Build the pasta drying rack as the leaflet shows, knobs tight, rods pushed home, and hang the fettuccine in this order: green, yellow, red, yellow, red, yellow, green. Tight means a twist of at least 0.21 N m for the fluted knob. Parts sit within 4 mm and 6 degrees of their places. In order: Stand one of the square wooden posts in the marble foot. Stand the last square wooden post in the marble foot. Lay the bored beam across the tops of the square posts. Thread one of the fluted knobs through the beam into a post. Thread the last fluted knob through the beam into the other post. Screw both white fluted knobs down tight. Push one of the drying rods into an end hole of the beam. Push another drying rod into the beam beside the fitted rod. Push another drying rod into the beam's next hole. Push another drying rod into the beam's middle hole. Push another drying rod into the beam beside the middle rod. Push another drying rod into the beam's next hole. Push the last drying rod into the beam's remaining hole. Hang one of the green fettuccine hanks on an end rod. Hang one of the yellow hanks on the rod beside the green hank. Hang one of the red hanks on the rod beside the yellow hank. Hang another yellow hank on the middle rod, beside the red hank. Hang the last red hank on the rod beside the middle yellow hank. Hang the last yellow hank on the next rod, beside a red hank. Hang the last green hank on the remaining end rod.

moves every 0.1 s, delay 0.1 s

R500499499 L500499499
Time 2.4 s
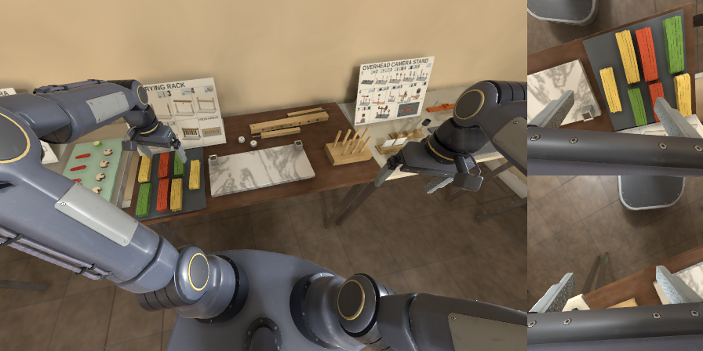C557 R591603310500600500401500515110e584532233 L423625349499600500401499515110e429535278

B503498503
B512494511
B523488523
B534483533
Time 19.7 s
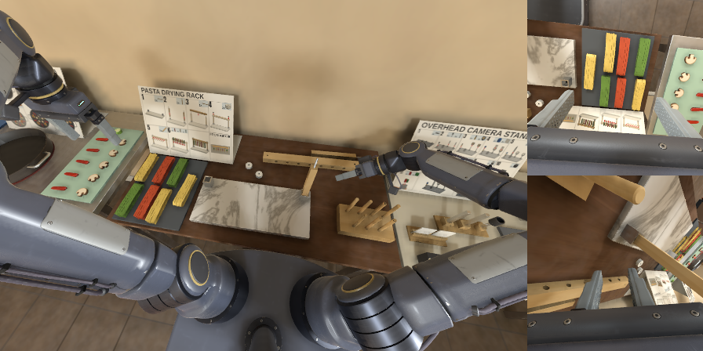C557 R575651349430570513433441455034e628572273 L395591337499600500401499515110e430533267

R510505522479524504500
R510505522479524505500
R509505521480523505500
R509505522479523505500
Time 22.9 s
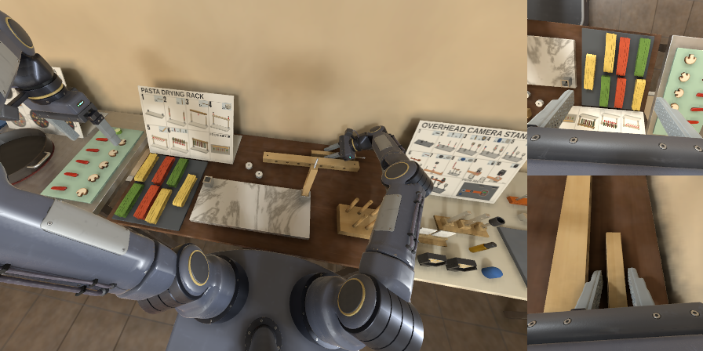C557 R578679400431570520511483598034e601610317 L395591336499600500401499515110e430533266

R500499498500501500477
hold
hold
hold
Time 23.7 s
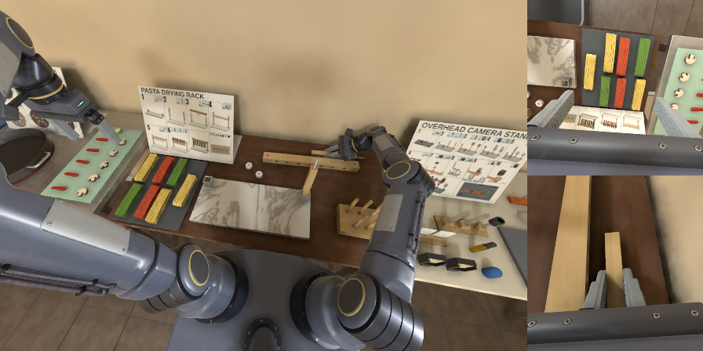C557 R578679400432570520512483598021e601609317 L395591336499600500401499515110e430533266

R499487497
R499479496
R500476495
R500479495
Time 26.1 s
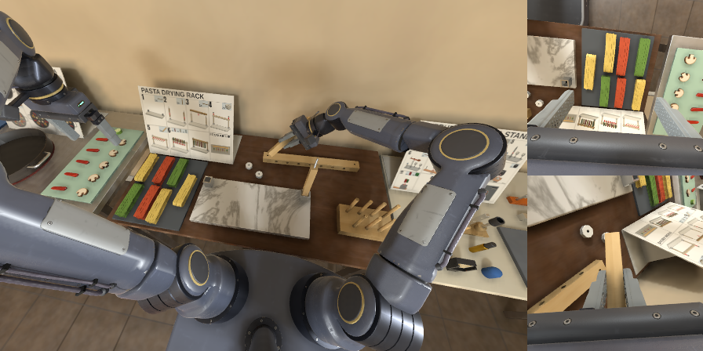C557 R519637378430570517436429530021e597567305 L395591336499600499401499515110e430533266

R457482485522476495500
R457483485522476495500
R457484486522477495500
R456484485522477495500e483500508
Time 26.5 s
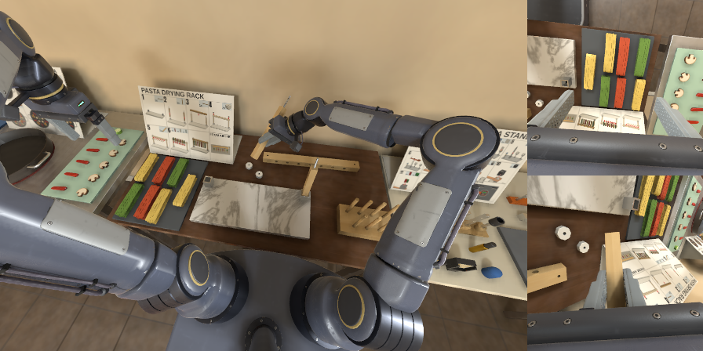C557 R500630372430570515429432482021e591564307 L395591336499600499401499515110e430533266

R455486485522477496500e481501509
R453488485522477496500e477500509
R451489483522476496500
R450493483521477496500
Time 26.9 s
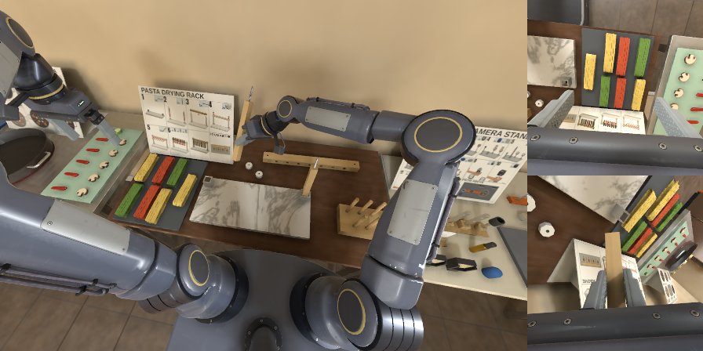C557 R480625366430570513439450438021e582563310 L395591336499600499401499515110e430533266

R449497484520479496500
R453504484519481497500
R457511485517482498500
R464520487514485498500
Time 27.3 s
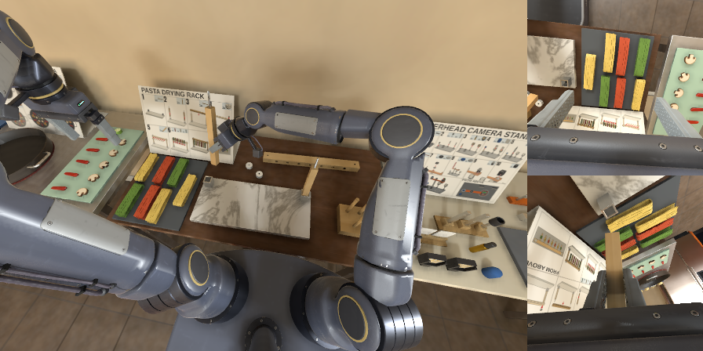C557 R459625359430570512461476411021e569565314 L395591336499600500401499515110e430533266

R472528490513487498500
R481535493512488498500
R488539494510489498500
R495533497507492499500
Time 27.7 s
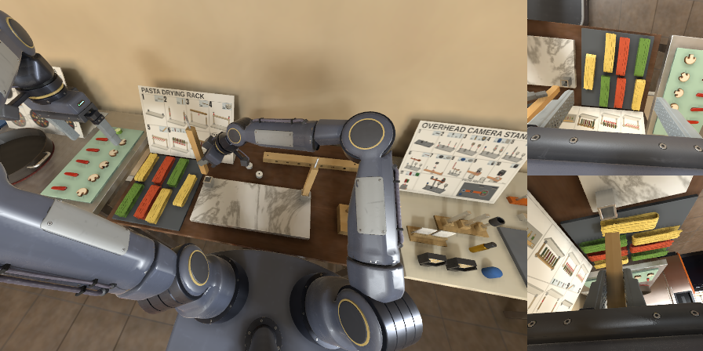C557 R447639355430570510480494402021e558571319 L395591336499600500401499515110e430533266

R499522498505496500500
R501509499
R501502498
R501499499500500500500
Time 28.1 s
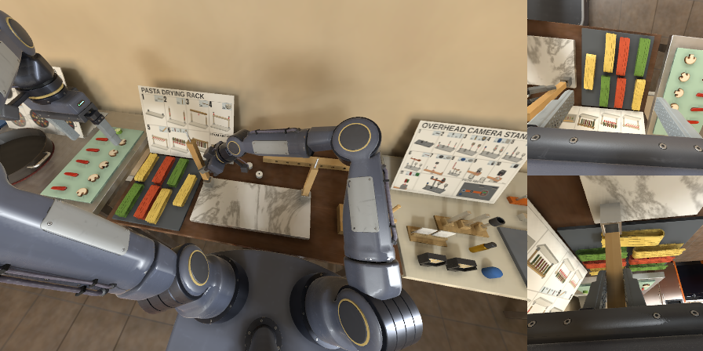C557 R446647355430570511485500401021e556577321 L395591336499600500401499515110e430533266

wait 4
R502499499
hold
hold
R501498499
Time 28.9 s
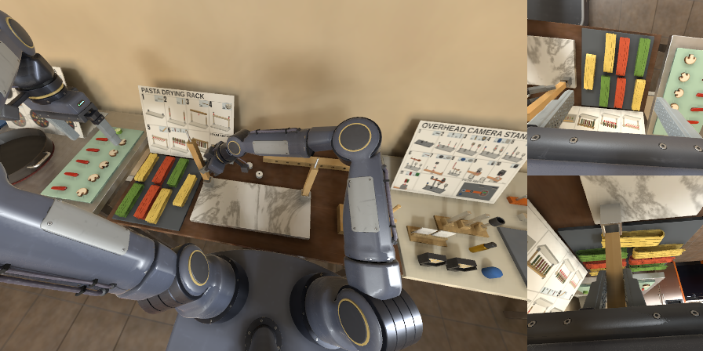C557 R447647355430570511485500401021e556577321 L395591336499600499401499515110e430533266

hold
R501499499
R501503499
R501506499
R501507498
R501507498
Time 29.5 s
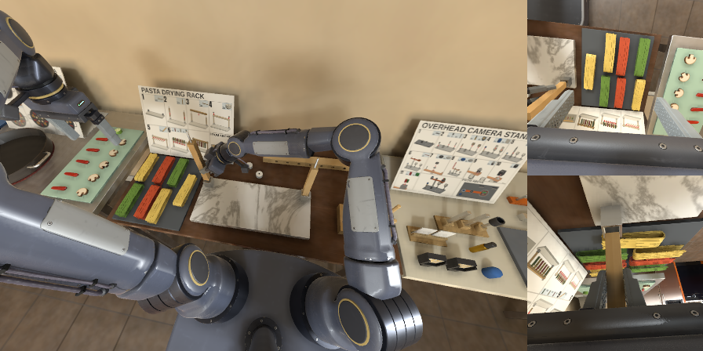C557 R447649355430570511485500401021e556578322 L395591336499600499401499515110e430533266

R501507499
R501506499
R501508498500500499500
R501506498
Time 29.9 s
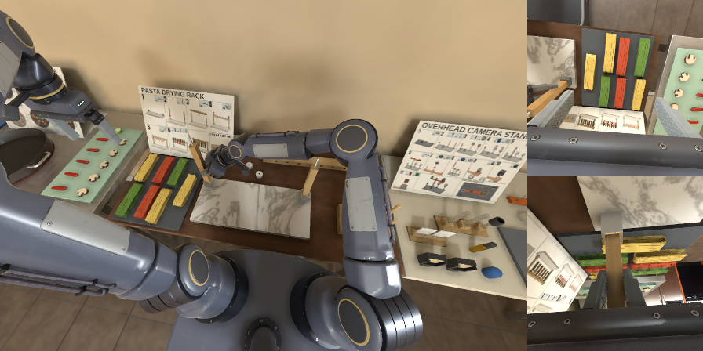C557 R447652355429570511485500401021e555579323 L395591336499600500401499515110e430533266

hold
hold
hold
R501506498
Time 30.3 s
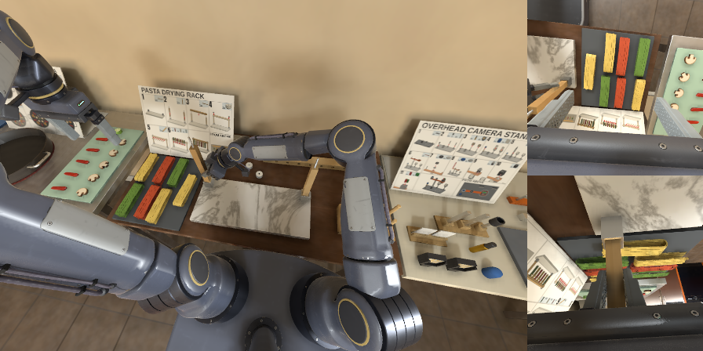C557 R447654355430570511485501401021e555580323 L395591336499600499401499515110e430533266

R501513498
R501514498
R501509498
R501507498
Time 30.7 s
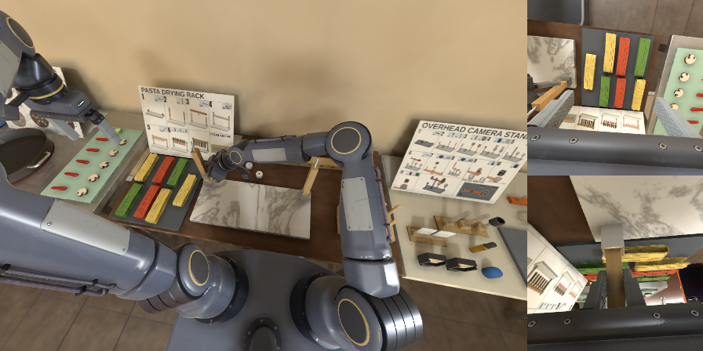C557 R447658355430570511485501401021e554582323 L395591336499600499401499515110e430533266

R501505498500500500523
hold
hold
hold
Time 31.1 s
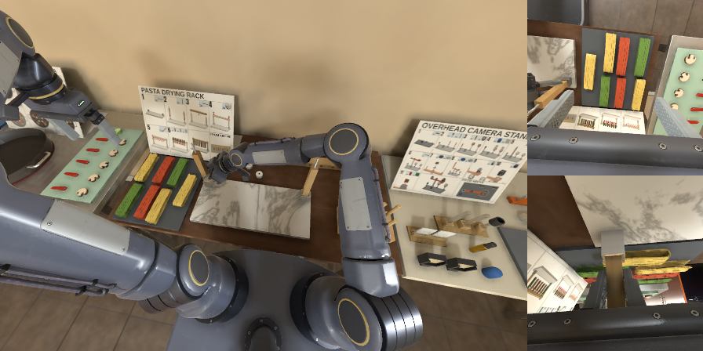C557 R447660355430570512485501401021e554583324 L395591336499600499401499515110e430533266

hold
hold
hold
hold
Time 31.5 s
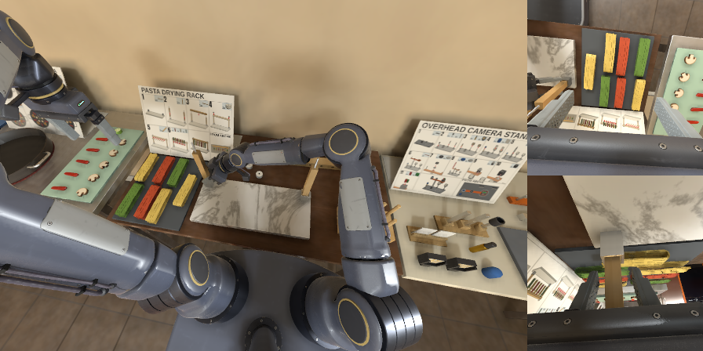C557 R447661354430571511485501401044e554583324 L395591336499600500401499515110e430533266

hold
R508492498
R515485497500500500510
R521479496
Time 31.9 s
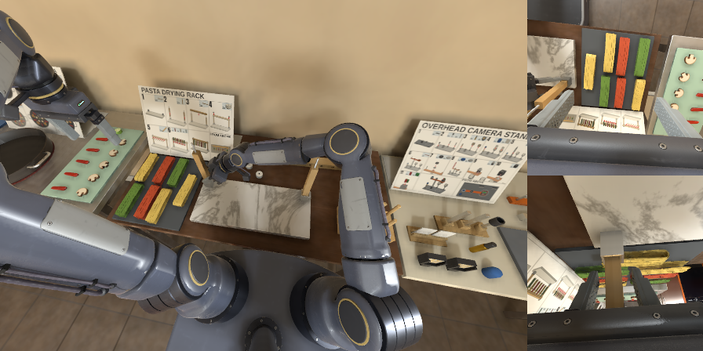C557 R448660354430571511485501401044e555582324 L395591336499600499401499515110e430533266

R526477495499500498500
R536481500498500491500e522482491
R546489507497500484500e516482490
R552500513496500478500
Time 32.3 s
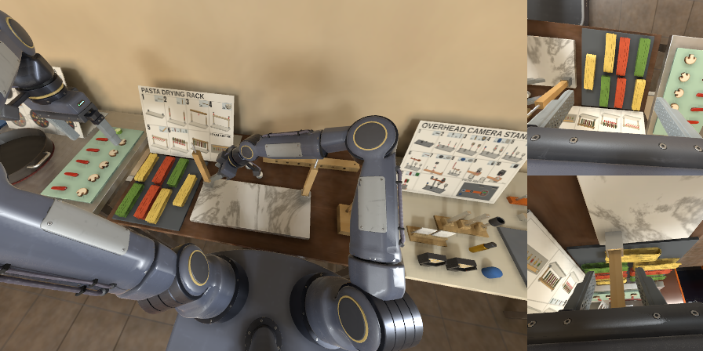C557 R460651354434575510485500401054e564574320 L395591336499600500401499515110e430533266

R556508517495500473500
R555514520495500470500
R554518520495500470500
R548523518495500474500
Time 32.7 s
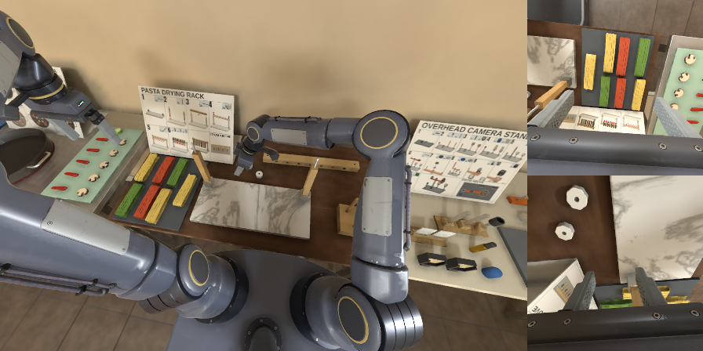C557 R482654361466594505484500401054e563569318 L395591336499600499401499515110e430533266

R541527515496501478500
R525524509498500485500
R512518504499500492500
R505510501500500496500
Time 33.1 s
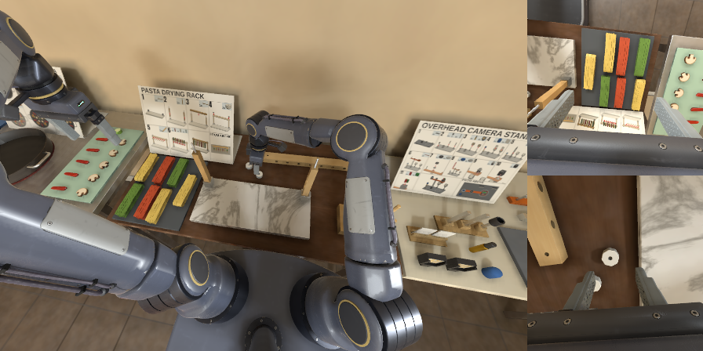C557 R499664368497600499484499401054e555574320 L395591336499600499401499515110e430533266

hold
hold
R500499499
R500501499
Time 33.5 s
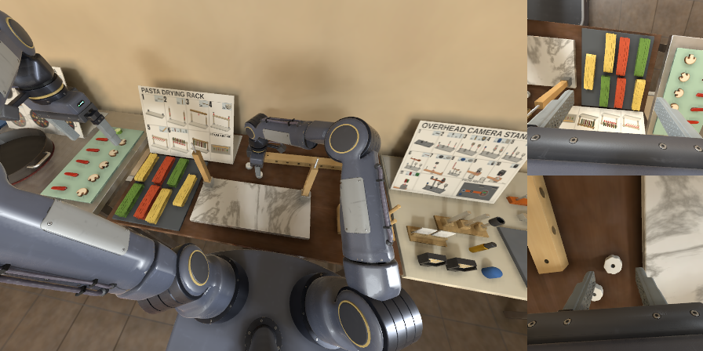C557 R500667368500600499484499401054e553576321 L395591336499600500401499515110e430533266

R500508500501500501500
R499517501
R499524501
R500527501
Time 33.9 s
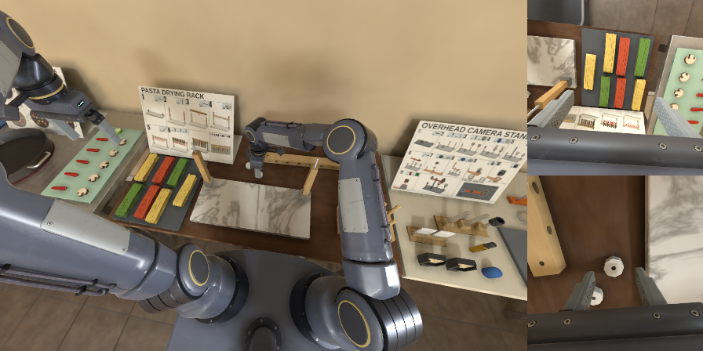C557 R499672369499600500484500401054e552577321 L395591336499600500401499515110e430533266

R500522501501501501500
R501515500
R501507499
hold
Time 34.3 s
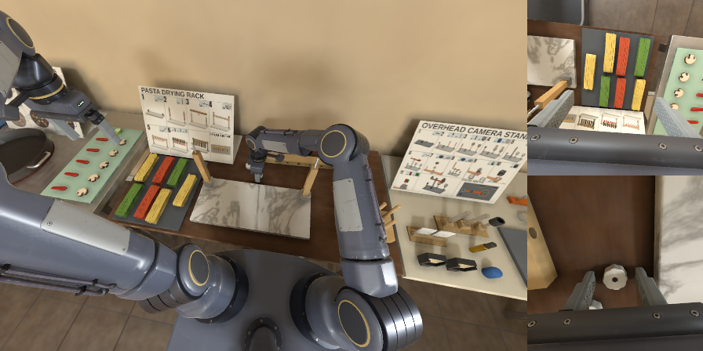C557 R499681369499600500483500401054e551583323 L395591336499600500401499515110e430533266

hold
R500499499500500500465
hold
hold
hold
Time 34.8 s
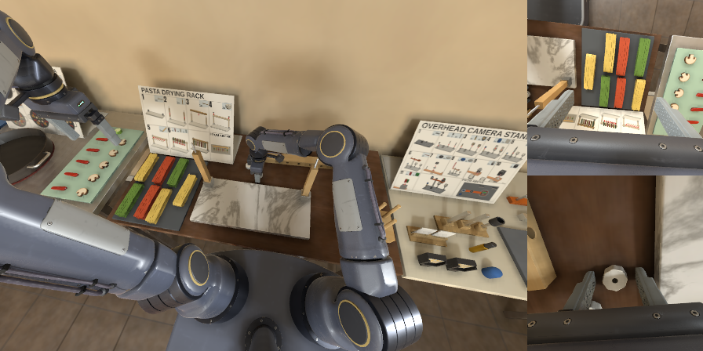C557 R499681369499600500483500401054e551583324 L395591336499600500401499515110e430533266

R501499499
hold
R501498499
R501492499
R501486499e504496499
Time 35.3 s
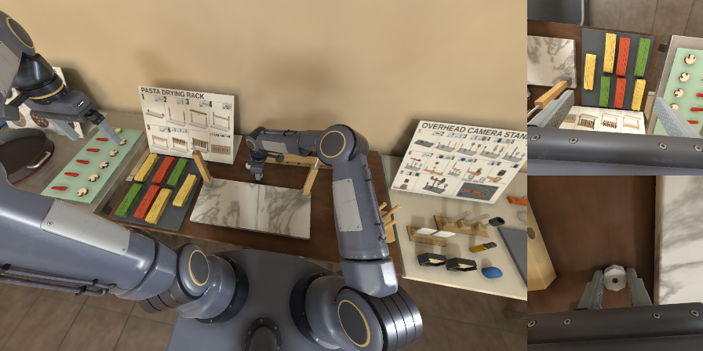C557 R499681369499600500483500401031e551583324 L395591336499600499401499515110e430533266

R500480499
R501476500
R500479499
R501486499
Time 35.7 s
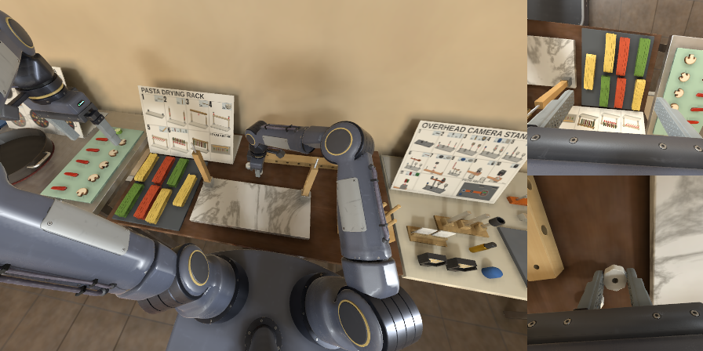C557 R499675369499600501483500401031e552579322 L395591336499600499401499515110e430533266

R501494499
hold
hold
R503489497500501500500 L510503501500502499460
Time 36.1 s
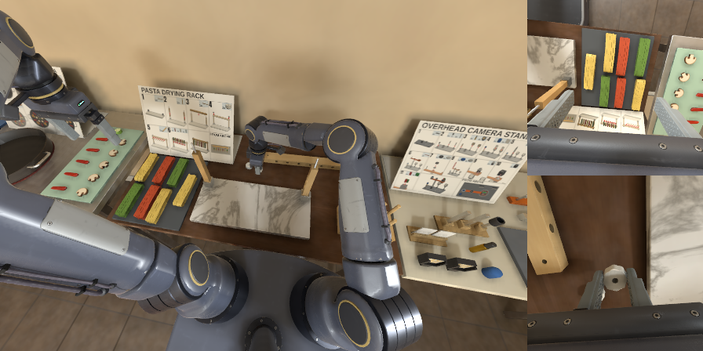C557 R499670369499600500483500401031e553578322 L395591336499600499401499515110e430533266

R506479493500503500500 L521508505500506498460
R513469484500505500500 L534513509500511497460
R519464476500508500500 L544517512500516496500
R524460470500511500500 L551520514501522494462
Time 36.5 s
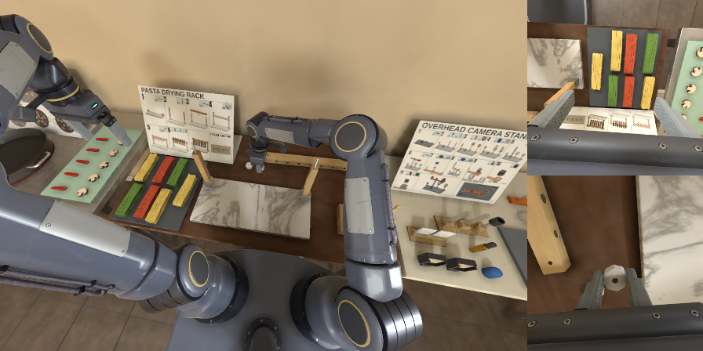C557 R502662366499600500479500402031e556571318 L403595339502600499403502523102e430533266

R526462467499512500500 L550520514502525493500
R527463465499513500500 L551520515502528492500
R528464464499515500500 L553520516503530491500
R528467464499516500500 L552520515504530490500
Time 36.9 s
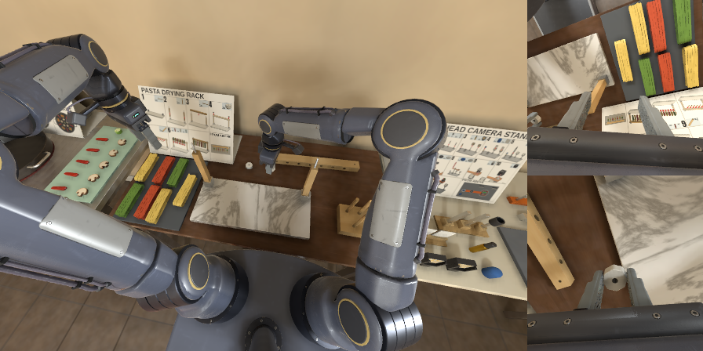C557 R511648355499600501464501407031e567554306 L421603345510599499415509552064e430533271

R529467463499517500500 L553520515505531490500
R530468464499517500500 L552519515507530490500
R532468465499518500500 L553520515508530490500
R535469466499519500500 L552521515508528490500
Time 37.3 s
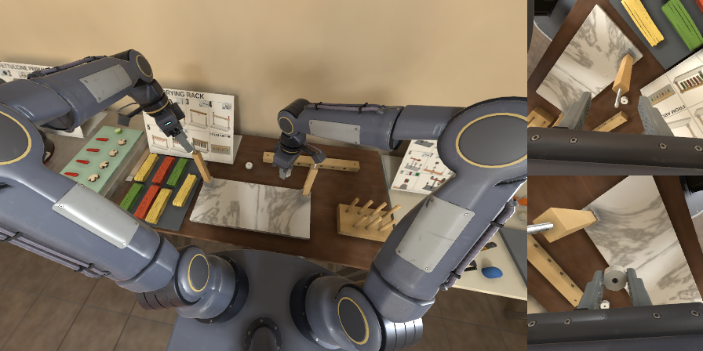C557 R525632338499600501441500420031e577541288 L447613354525597497455514588064e430535280

R538470467499519500500 L552521515508527490500
R541472469499519500500 L552520516508524491500
R545475470499520499500 L552520516508521492500
R548480475499520499500 L551520516507515494500
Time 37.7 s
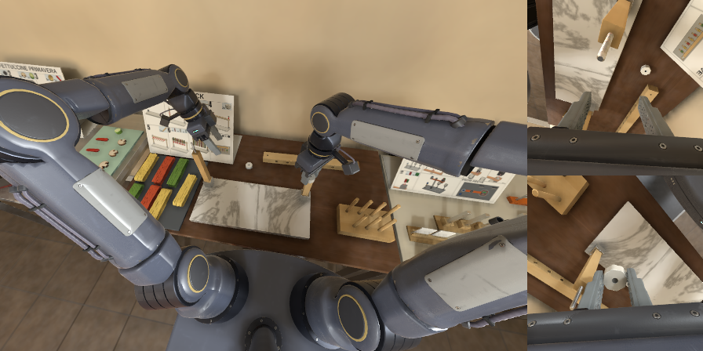C557 R541619325499600501421500439031e585534265 L469623361537593495495507600064e431540293

R550484480499519500500 L550520516505510496500
R553488484500518500500 L549520517503505498500
R555491486500518499500 L549520517
R555490486499518499500 L549521516
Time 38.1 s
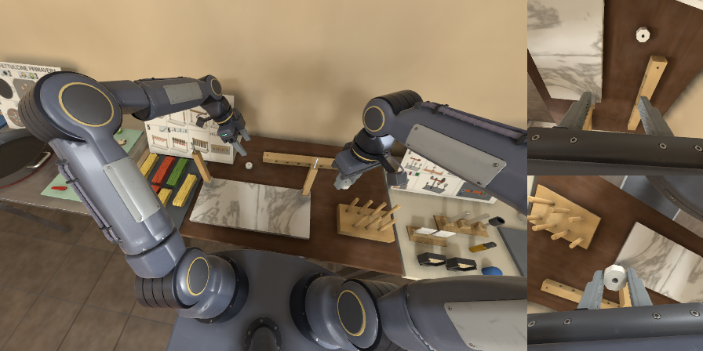C557 R562612316499600501407499464031e588532245 L491632369542591495513500599064e436546308

R553488484499517500500 L548522516
R551484481500516500500 L549522516
R550481478500515499500 L549522515
R547479477500513499500 L547522514
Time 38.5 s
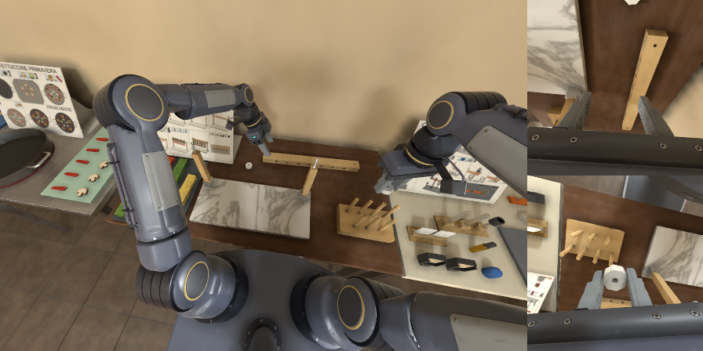C557 R585607310499600501401499490031e585532233 L513642376542591495513500599064e449555321

R546477476500513499500 L548524515
R542476476500511499500 L548524516
R538476477499509499500 L548525515
R527482483499506500500 L544525513
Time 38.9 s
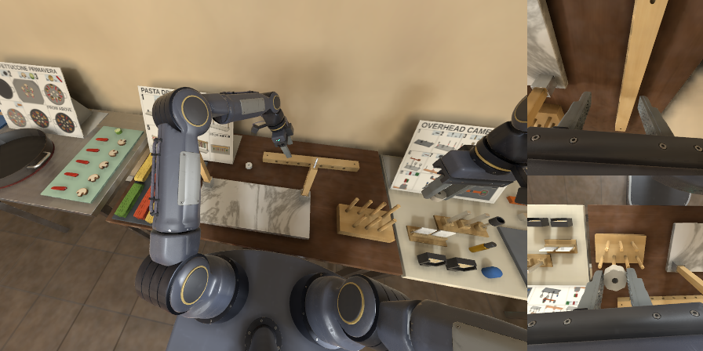C557 R605597300500600501400500508031e582533225 L534652383542591495513500599064e465567331

R516488489500503500500 L538525511
R507494494 L526521507
L515515503
L505507502
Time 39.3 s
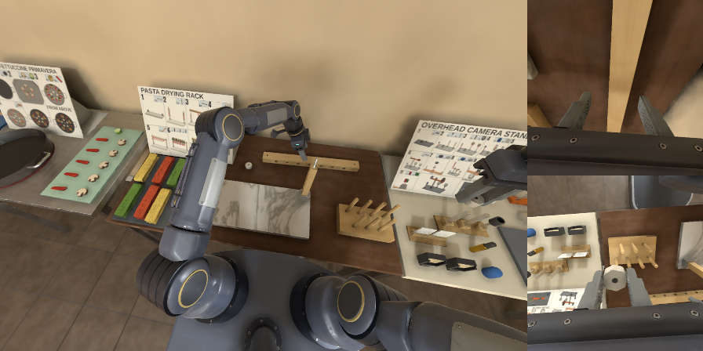C557 R614592295500600501401499514031e580533224 L550663388541591495513500599064e479581335

hold
L499498500
hold
hold
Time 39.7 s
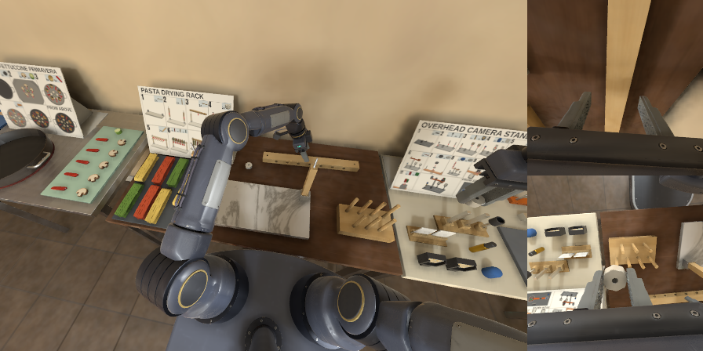C557 R614592295500600501401500514031e580533224 L552665388542591495512499599064e481583336

hold
R497499499 L498499500
R496499499 L497499500
L497499500
hold
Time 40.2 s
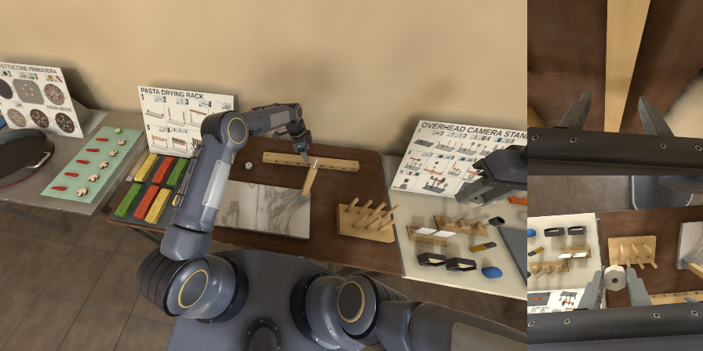C557 R613592295500600501401500514031e580533224 L552665389542591495512499599064e480583336

hold
L502506499
L505514500
L509521500
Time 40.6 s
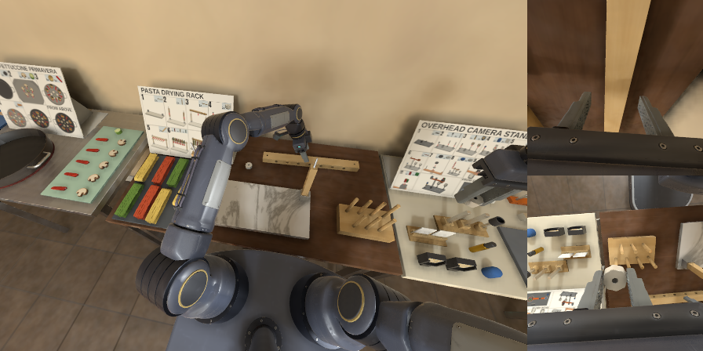C557 R613592295500600501401500514031e580533224 L553667389542591495512499599064e481583336

L511524499
L510522498
L507517498
L504512498
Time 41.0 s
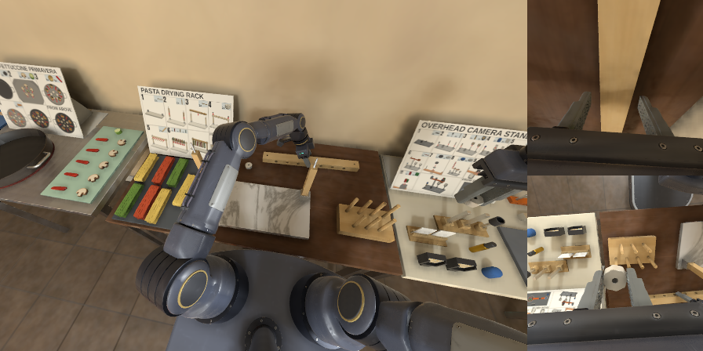C557 R613592295500600501401500514031e580533224 L557677389541591495512500599064e485591337

L503508499
hold
hold
hold
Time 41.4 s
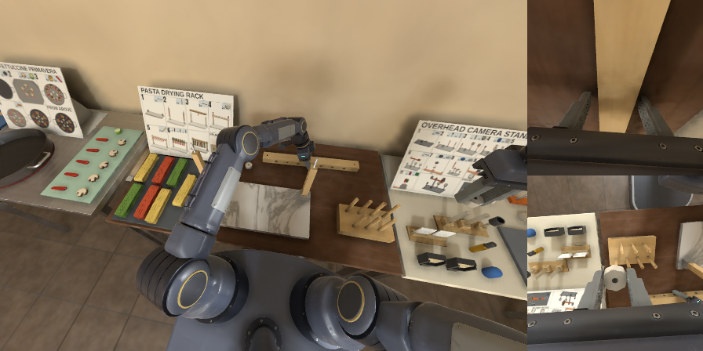C557 R613592295500600501401500514031e580533224 L559680388542591495512499599064e487595337

L499499499500500500465
hold
hold
hold
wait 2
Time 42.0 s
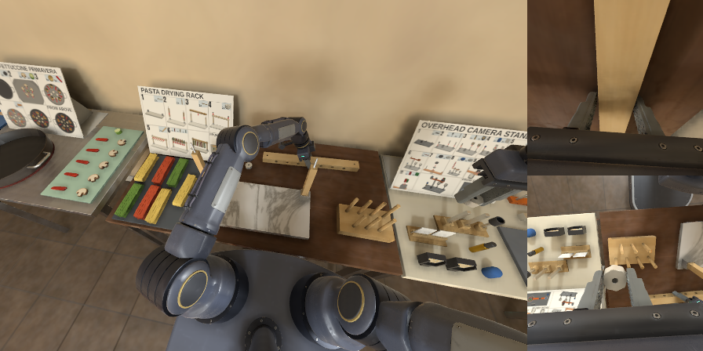C557 R613592295500600501401500514031e580533224 L559680388541591495512499599041e487595337

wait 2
L499496499
L499490499
L499482499
L499475499
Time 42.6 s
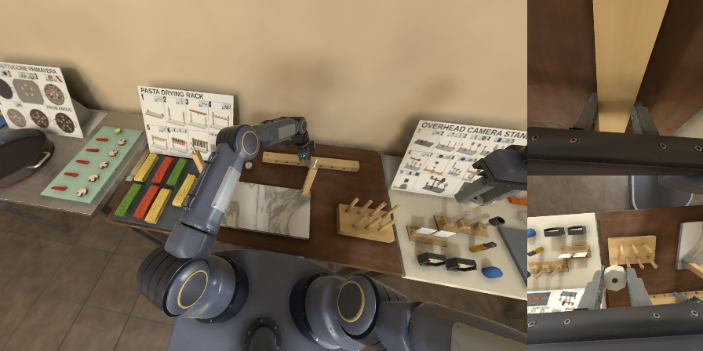C557 R613592295500600501401500514031e580533224 L558679388541591495512500599040e487594337

L499475499
L499479499
L499488499
hold
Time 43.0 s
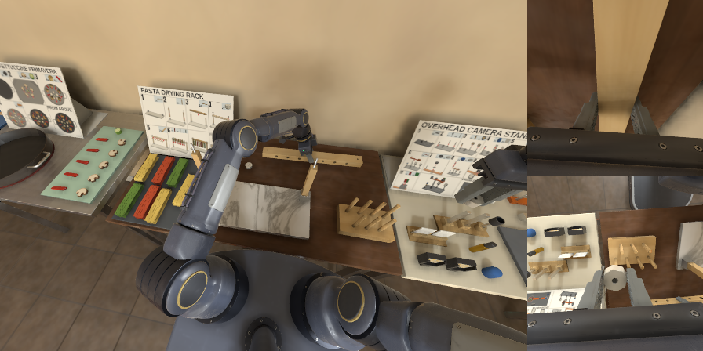C557 R613592295500600501401500514031e580533224 L558670388541591495512499599040e486588336

hold
hold
L497489498
L495478497
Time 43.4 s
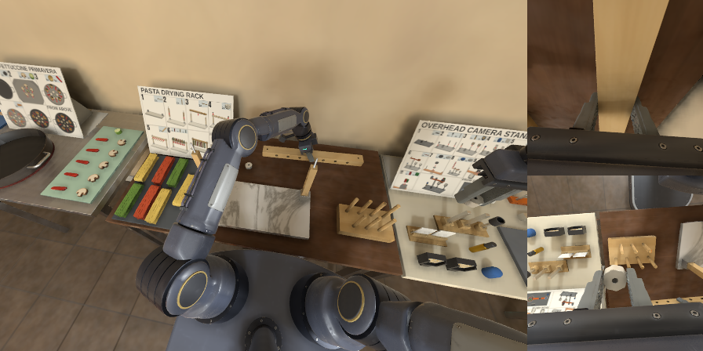C557 R613592295500600501401500514031e580533224 L558668388541591495512500599040e486588336

L489465493501500499500
L484458489
L479453487
L476452484
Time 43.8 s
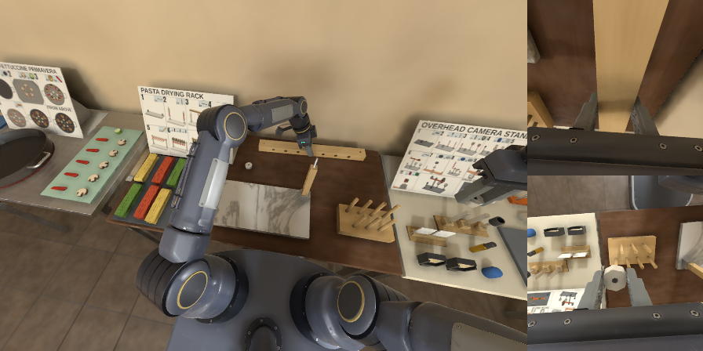C557 R613592295500600501401500514031e580533224 L554653385542591496512498599040e480576333

L473453483
L472454482
L472455482
L470454482499501500500
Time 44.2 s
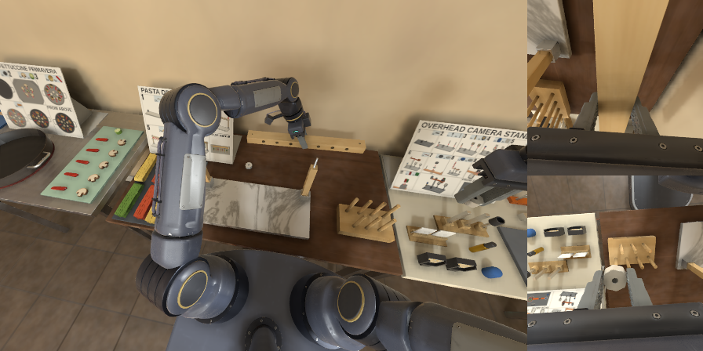C557 R613592295500600501401500514031e580533224 L543634378542591496512498599040e469560325

L468455481
L467458480500501500500
L467460479
L465462477
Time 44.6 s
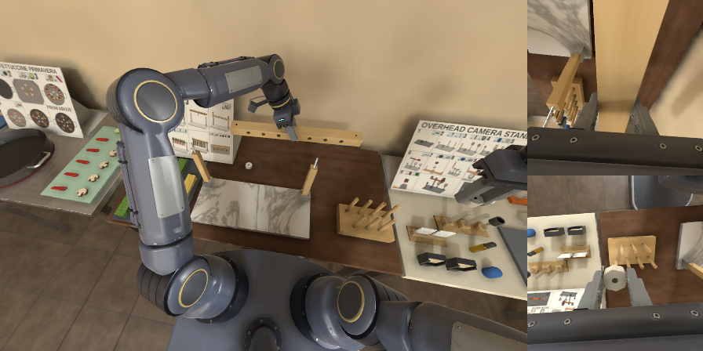C557 R613592295500600500401500514031e580533224 L529615370542591496513499599040e457548315

L463466476
L460468475
L458473473
L457478473
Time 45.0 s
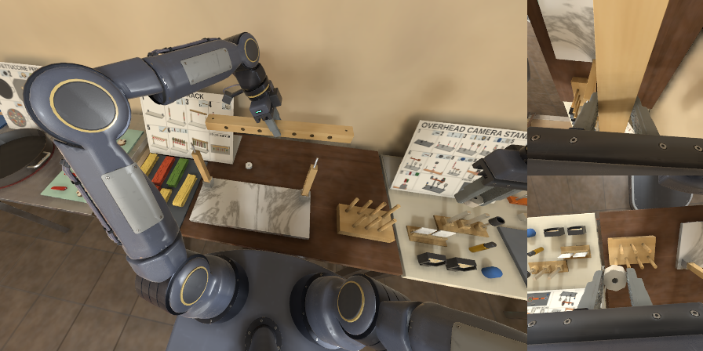C557 R613592295500600501401500514031e580533224 L513602359542591496513498599040e445539301

L461487475499501500500
L467497478
L479507486
R500500499 L489511493
